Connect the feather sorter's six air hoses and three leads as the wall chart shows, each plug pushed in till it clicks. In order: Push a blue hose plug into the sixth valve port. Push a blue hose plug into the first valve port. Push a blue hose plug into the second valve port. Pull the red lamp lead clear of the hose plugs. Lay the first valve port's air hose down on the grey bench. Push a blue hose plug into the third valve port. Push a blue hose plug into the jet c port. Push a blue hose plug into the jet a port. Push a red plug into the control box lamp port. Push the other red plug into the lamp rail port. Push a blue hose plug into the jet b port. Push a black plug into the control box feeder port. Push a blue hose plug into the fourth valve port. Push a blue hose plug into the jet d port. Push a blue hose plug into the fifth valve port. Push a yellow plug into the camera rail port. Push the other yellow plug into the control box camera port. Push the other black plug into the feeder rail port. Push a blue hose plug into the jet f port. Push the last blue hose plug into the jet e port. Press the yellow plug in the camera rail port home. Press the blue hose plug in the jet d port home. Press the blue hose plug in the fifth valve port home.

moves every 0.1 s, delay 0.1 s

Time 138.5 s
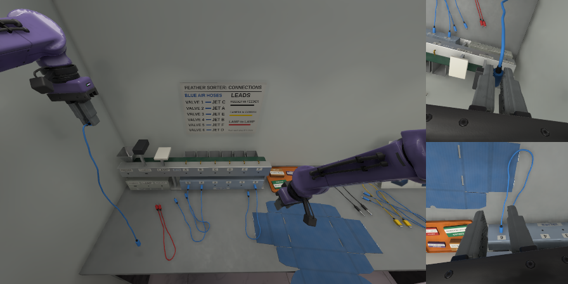C538 R572639319496599516402499480030e579516263 L406558342501600499401501490013e416518259 E500538

hold
hold
hold
hold
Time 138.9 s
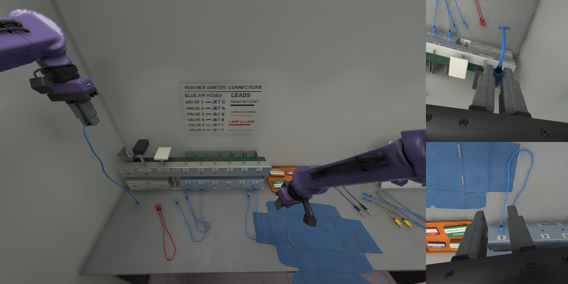C538 R572639319496599516402499480030e579516263 L406558342501600499401501490013e416518259 E500538

hold
hold
hold
hold
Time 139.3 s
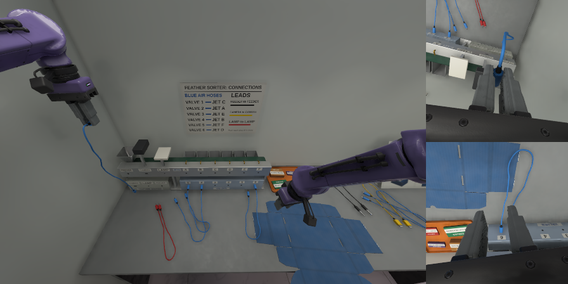C538 R572639319496599516402499480030e579516263 L406558342501600499401501490013e416518259 E500538

hold
hold
hold
hold
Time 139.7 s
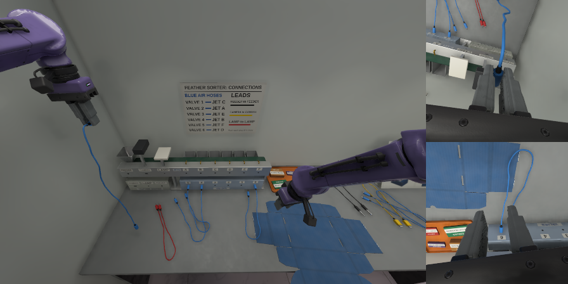C538 R572639319496599516402499480030e579516263 L406558342501600499401501490013e416518259 E500538

Le490504499
Le480509500
L500500500e474513501
Le475515502
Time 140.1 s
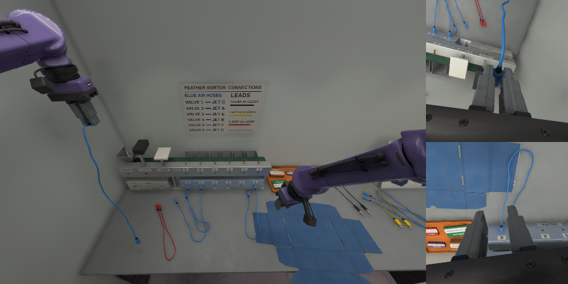C538 R572639319496599516402499480030e579516263 L406558342501600499401501490013e413520259 E500538

Le477516503
Le478517504
L503499500e483515504
L508500501500501500500
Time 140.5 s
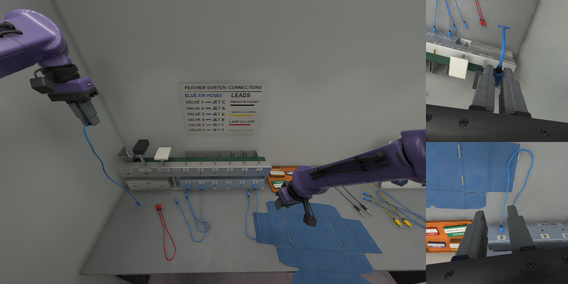C538 R572639319496599516402499480030e579516263 L406558342501600499401501490013e405525260 E500538

L516499501501502500500
L525498502501504500500
L533496502502505500500
L538496503502506500500
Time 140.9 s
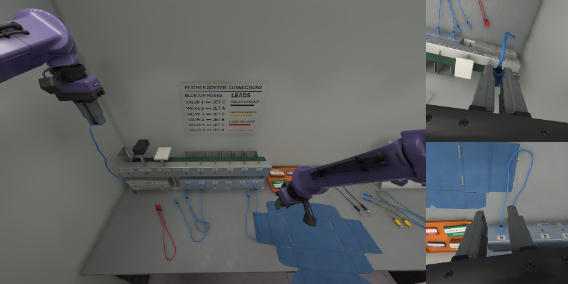C538 R572639319496599516402500480030e579516263 L413558342501600500400501493013e404527261 E500538

L540497504503506500500
L540497504503506500500e511496505
L540498504503506500500
L540498503502506499500e509499507
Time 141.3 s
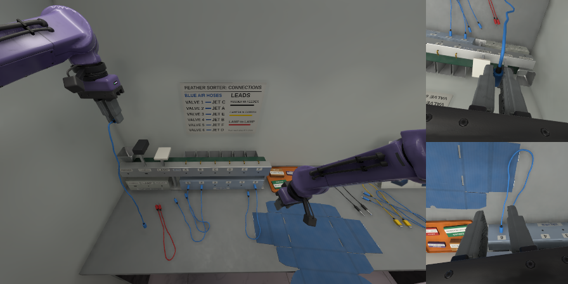C538 R572639319496599516402499480030e579516263 L427557344500600503400500501013e408524262 E500538

Re504501499 L540498503503506499500
L541498503503506499500
L541498504503506499500
L542497504503506499500
